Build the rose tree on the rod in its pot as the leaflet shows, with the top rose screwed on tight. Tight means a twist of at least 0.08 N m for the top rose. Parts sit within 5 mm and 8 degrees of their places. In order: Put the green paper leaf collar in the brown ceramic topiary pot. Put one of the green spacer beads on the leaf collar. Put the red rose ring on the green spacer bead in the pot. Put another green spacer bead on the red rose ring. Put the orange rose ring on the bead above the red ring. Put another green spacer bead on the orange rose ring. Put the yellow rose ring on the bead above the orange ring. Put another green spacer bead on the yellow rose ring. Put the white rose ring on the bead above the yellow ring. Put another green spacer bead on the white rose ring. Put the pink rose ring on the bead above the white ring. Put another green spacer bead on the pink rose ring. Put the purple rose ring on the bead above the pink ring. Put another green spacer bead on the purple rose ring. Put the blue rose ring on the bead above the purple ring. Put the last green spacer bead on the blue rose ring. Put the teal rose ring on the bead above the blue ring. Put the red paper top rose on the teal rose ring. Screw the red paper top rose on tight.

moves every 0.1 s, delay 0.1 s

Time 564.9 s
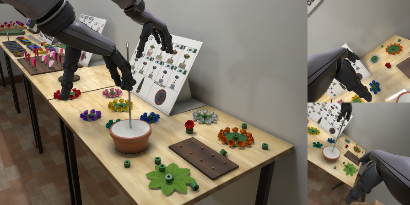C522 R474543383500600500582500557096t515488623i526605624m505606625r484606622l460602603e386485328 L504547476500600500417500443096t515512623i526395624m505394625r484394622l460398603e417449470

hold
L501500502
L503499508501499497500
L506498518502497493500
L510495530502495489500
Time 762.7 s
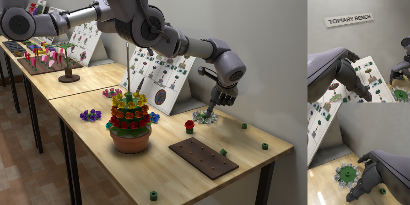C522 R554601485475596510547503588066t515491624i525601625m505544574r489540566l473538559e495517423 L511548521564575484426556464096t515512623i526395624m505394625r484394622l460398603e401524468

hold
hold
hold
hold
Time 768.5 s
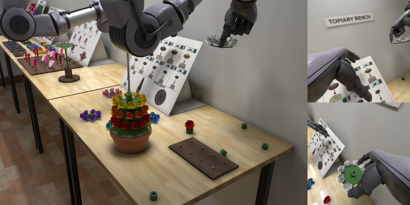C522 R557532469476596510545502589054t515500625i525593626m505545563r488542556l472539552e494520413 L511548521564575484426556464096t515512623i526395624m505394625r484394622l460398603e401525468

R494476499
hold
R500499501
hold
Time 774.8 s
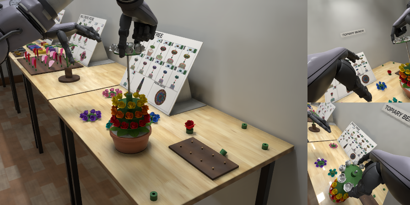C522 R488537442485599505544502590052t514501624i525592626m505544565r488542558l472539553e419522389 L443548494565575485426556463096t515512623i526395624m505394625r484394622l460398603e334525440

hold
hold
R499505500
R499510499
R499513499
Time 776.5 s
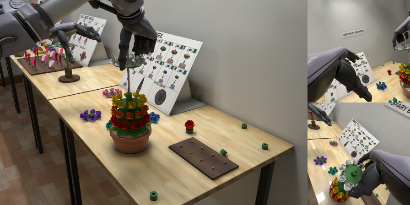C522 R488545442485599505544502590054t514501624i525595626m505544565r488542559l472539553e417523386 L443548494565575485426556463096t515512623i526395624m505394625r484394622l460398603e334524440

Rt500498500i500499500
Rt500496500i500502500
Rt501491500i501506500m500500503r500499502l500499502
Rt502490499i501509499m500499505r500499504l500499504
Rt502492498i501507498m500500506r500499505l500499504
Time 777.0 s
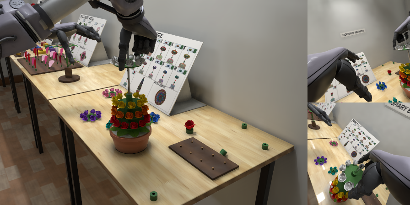C522 R488545442485599505544502590064t514493624i525600626m505544567r488542560l473539554e417523386 L443548494565575485426556463096t515512623i526395624m505394625r484394622l460398603e334525440

Rt500498500i500502500m500500505r500499505l500499504
Ri500499500m500500504l500499503
Rt499502501
hold
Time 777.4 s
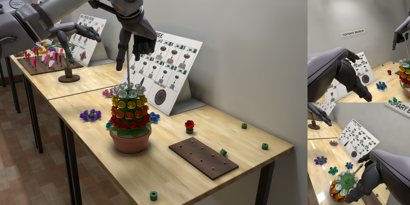C522 R488545442485599505544502590069t515489623i526602625m505543573r489540565l473538559e417523386 L443548494565575485426556463096t515512623i526395624m505394625r484394622l460398603e334524440

hold
hold
R513499495t500503501i499496501r500500501
R526498489t500506501i499493501
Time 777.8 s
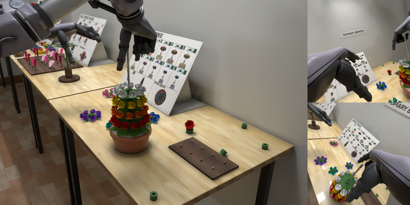C522 R489545441484599505544502590066t515491624i526602625m505543574r489540566l473537559e419523385 L443548494565575485426556463096t515512623i526395624m505394625r484394622l460398603e334524440

R530501483t500509500i499490500
R525507480500501501500t500510500i499490500
R515517473501503504500t500509499i499490499
R510525465501504505500t500509500i499490500
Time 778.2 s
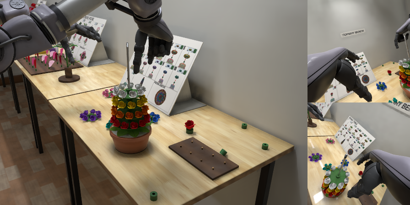C522 R500547434483598506545503589050t515502625i524590626m505543574r489540566l473537559e430522372 L443548494565575485426556463096t515512623i526395624m505394625r484394622l460398603e334525440

R506529461501504506500t500510500i499490500
R505530460502504506500t500511500i499489500
R505531460502504505500t500510500i499489500
R506531460501504505500t500509500i499489500
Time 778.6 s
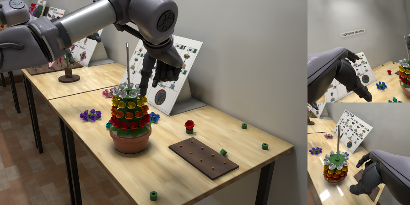C522 R502560417474596509550506587031t515514625i523577626m505543574r489540566l473537559e433520352 L443548494565575484426556463096t515512623i526395624m505394625r484394622l460398603e334525440

R506531461501504506500t500507500i500495500
R506531462501504506500t500500499i500499500
R504532463501504504500t500505499i499491498m500500499r500500499
R503533467501503503500t500501500i500498500m500501500r500499500
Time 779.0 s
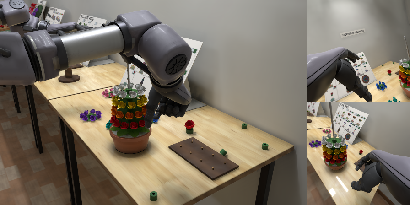C522 R505574400467594512554509584021t515520624i523570626m505543574r489540566l473537559e435516340 L443548494565575484426556463096t515512623i526395624m505394625r484394622l460398603e334525440

R501536473t500504500
R501539477t500503500i500499500
R499539479t501511498i499489497m500500498r500500498l500500498
R498537480t500501500i500502500m500499500r500501500l500500501
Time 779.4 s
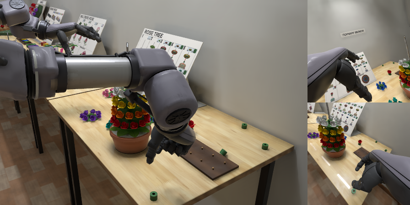C522 R505590388465593513556509583015t515525624i522565625m505544574r489539566l473537559e438515340 L443548494565575485426556463096t515512623i526395624m505394625r484394622l460398603e334524440

R499533487l500500501
R499527495
R500520500m500500501
R500515500
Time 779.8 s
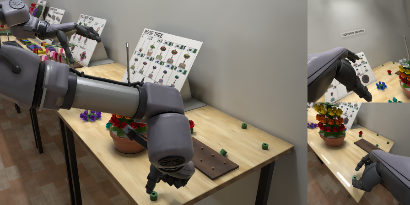C522 R505605383465593513556509583016t515525624i522568625m505543574r489540566l473537560e443515347 L443548494565575485426556463096t515512623i526395624m505394625r484394622l460398603e334524440

R501507499
hold
R500500500
hold
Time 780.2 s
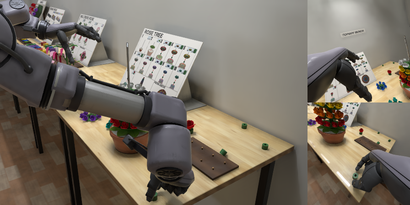C522 R505607383465593513556509583016t515525624i522568625m505543574r489540566l473537560e444515348 L443548494565575485426556463096t515512623i526395624m505394625r484394622l460398603e334524440

hold
R500502501
R500504502
R500504502
R499503500
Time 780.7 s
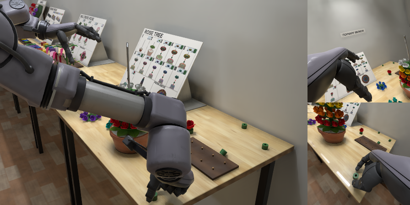C522 R505608384465593513556509583016t515525624i522568625m505543574r489540566l473537560e445514350 L443548494565575485426556463096t515512623i526395624m505394625r484394622l460398603e334524440

hold
hold
hold
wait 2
R501500499
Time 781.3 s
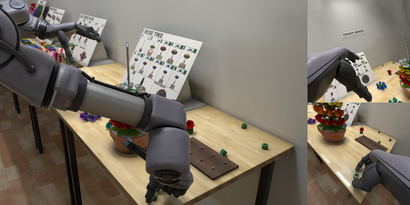C522 R504608384465593513556509583016t515525624i522568625m505543574r489540566l473537560e445515350 L443548494565575485426556463096t515512623i526395624m505394625r484394622l460398603e334524440

hold
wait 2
Rt500501500i500499500
Rt500504500i500496500
hold
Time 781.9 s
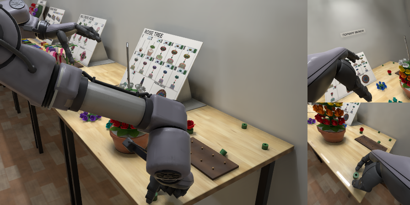C522 R505608383465593513556509583015t515525624i522568625m505543574r489540566l473537560e445514350 L443548494565575485426556463096t515512623i526395624m505394625r484394622l460398603e334524440

Rt500504500i500496500
Rt500503500i500496500
Rt500503500i500496500
Rt500503500i500496500
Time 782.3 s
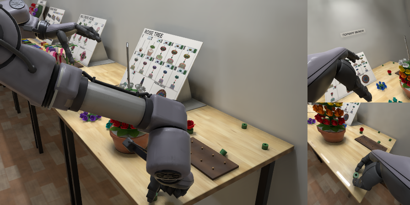C522 R505608383465593513556509583008t515530624i522563625m505543574r489540566l473537560e445514350 L443548494565575485426556463096t515512623i526395624m505394625r484394622l460398603e334524440

Rt500503500i500496500
Rt500503500i500495500
Rt500501500i500498500
Rt501505499i500495498m500500498r500500498l500500499
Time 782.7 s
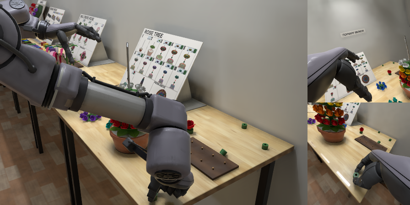C522 R505608383465593513556509583004t515532624i521559626m505543574r489540566l473537560e445514350 L443548494565575485426556463096t515512623i526395624m505394625r484394622l460398603e334524440

R500501500t501508498i500493497m500500497r500500497l500500497
Rm500500497
Rt501509497i500492497m500500497r500500497l500500497
Rm500500497r500500497l500500498
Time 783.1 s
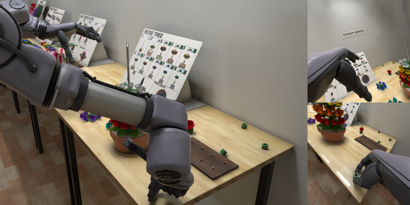C522 R505608383465593513556509583003t515533624i521558625m505543571r489540563l473537557e445514350 L443548494565575485426556463096t515512623i526395624m505394625r484394622l460398603e334524440

Rm500500497l500500498
Rt501508498m500500497r500500497l500500498
hold
Rm500500497r500501497l500501498
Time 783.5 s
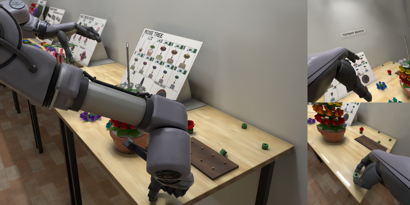C522 R505608383465593513556509583003t514533624i521558625m505543567r489541559l473537554e445514350 L443548494565575485426556463096t515512623i526395624m505394625r484394622l460398603e334524440

hold
Rt502508498m500500497r500501498l500501498
hold
hold
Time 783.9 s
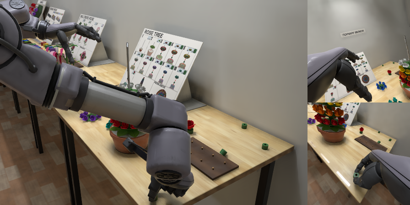C522 R505608383465593513556509583003t514533624i521558625m505543564r488542557l473539552e445514350 L443548494565575485426556463096t515512623i526395624m505394625r484394622l460398603e334524440

R500497500m500501499r500501499l500501499
R500494500
R500488499
R499480501
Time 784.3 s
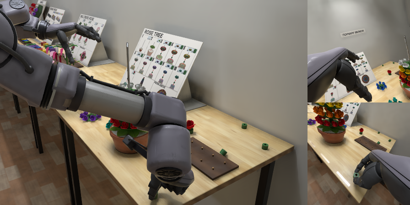C522 R505605383465593513556509583003t514533624i521558625m505544563r488543556l472540551e443515347 L443548494565575485426556463096t515512623i526395624m505394625r484394622l460398603e334525440

R496472511
R494465521
R493461525
R493459525
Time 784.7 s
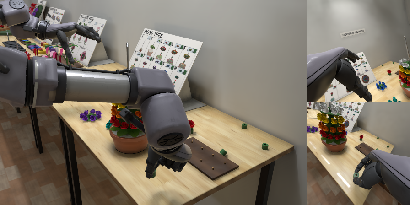C522 R502588392466593513556509583003t514533624i521558625m505544563r488543556l472540551e435517341 L443548494565575484426556463096t515512623i526395624m505394625r484394622l460398603e334525440

R493459523
R493459524
R492460524
R490461525
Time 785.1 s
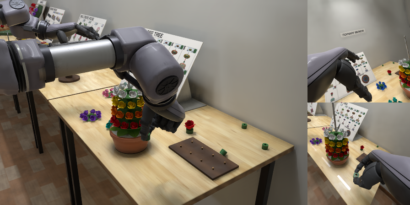C522 R499573401466593513556509582003t514533624i521558625m505544563r488543556l472540551e431518339 L443548494565575484426556463096t515512623i526395624m505394625r484394622l460398603e334525440

R491461525
R493461524
R495461523
R494460524
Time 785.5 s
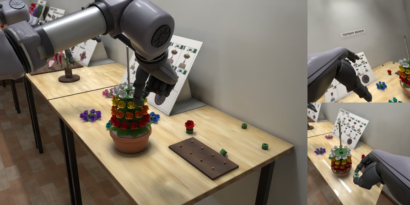C522 R496555411466593513556509582003t514533624i521558625m505544563r488543556l472540551e431519344 L443548494565575485426556463096t515512623i526395624m505394625r484394622l460398603e334524440

R494459526
R495461527
R497462529
R498463530
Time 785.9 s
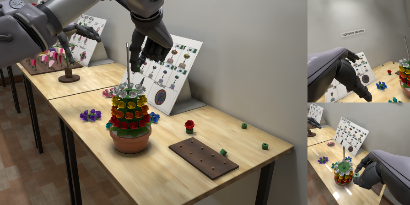C522 R493536425465593513556509582003t514533624i521558625m505544563r488543556l472540551e433521358 L443548494565575485426556463096t515512623i526395624m505394625r484394622l460398603e334524440

R499463532
R498465532t503509498m500501499l500501500
R494479528
R490493523
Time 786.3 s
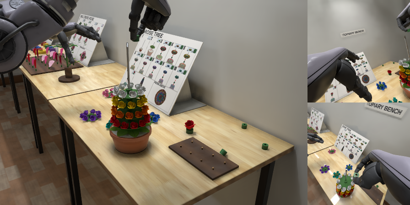C522 R492524437465593513556509582003t515533624i521558625m505545562r488543556l472540551e435519378 L444548494565575485426556463096t515512623i526395624m505394625r484394622l460398603e334524440

R487502518
R488504514
R492507509
R497509503
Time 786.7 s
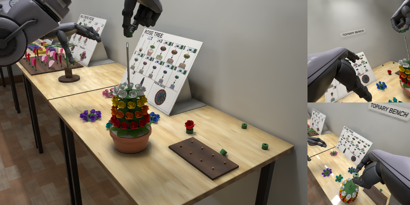C522 R487526443465593513556509583003t515534624i521559625m505545562r488543556l472540551e428520388 L443548494565575485426556463096t515512623i526395624m505394625r484394622l460398603e334524440

R500507500
hold
hold
hold
R498500499
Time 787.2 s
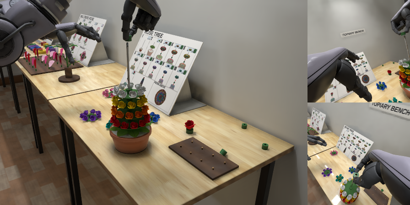C522 R487527443465593513556509583003t515534624i521559625m505545562r488543556l472540551e428520387 L443548494565575485426556463096t515512623i526395624m505394625r484394622l460398603e334524440

R497500499
hold
hold
hold
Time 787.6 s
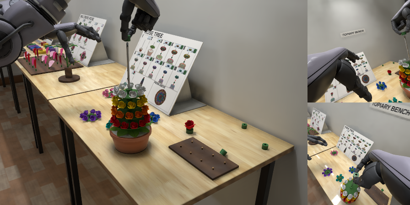C522 R487527443465593513556509583003t515534624i521559625m505545562r488543556l472540551e427520387 L443548494565575485426556463096t515512623i526395624m505394625r484394622l460398603e334525440

R499501499
hold
R500503500
R501504500
R500505499
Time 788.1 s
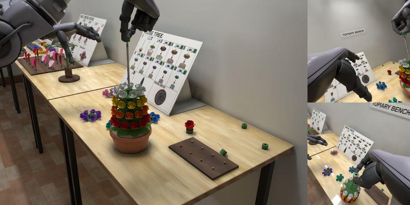C522 R487529443465593513556509583003t515534624i521559625m505545562r488543556l472540551e427520387 L443548494565575485426556463096t515512623i526395624m505394625r484394622l460398603e334525440

R499506499
R500507500
R501507501
hold
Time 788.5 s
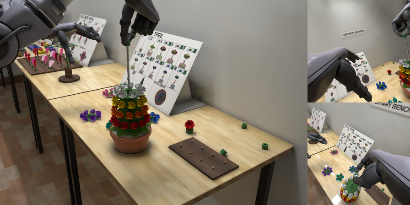C522 R487532443465593513556509583003t515534624i521559625m505545562r488543556l472540551e426521386 L443548494565575485426556463096t515512623i526395624m505394625r484394622l460398603e334524440

R500501500
hold
hold
R500507500
R499514499
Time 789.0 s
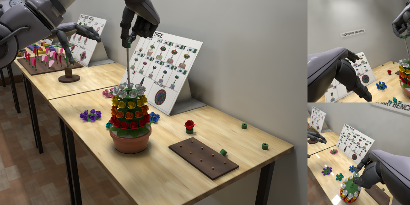C522 R487532443465593513556509583003t515534624i521559625m505545562r488543556l472540551e425521386 L443548494565575485426556463096t515512623i526395624m505394625r484394622l460398603e334524440

R498524498
R498532498
R498539498
R499542499
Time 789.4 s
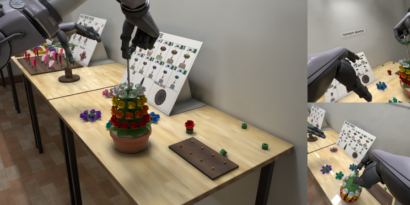C522 R486546442465593513556509583003t515534624i522559625m505545562r488543556l472540551e421523382 L443548494565575485426556463096t515512623i526395624m505394625r484394622l460398603e334524440

R499539500
R498532500t501507498
R498523500
R498515500
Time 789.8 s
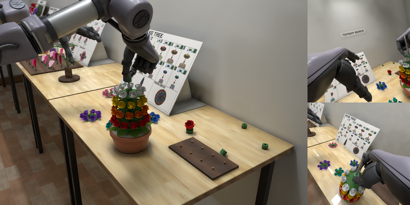C522 R486559442465593513556509583003t515535624i522559625m505545562r488543556l472540551e419524380 L443548494565575485426556463096t515512623i526395624m505394625r484394622l460398603e334524440

R498508500
hold
hold
hold
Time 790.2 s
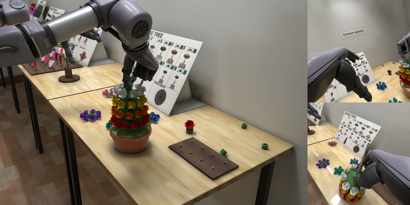C522 R486561442465593513556509583003t514535624i522560625m505545562r488543556l472540551e419524380 L444548494565575485426556463096t515512623i526395624m505394625r484394622l460398603e334524440

Rt501503499i499495499
Rt500501500i500499500
Rt500499500i500501500
R499501500
Rt500499500i500501500
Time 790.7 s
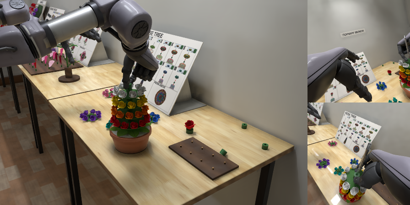C522 R486562442465593513556509583005t514533624i522561626m505545562r488543556l472540551e418524380 L443548494565575485426556463096t515512623i526395624m505394625r484394622l460398603e334525440

Rt500498500i500501500
Rt500494500i500505500m500500501
Rt501493500i501506500m500499505r500498505l500498504
Rm500499506r500499505l500499504
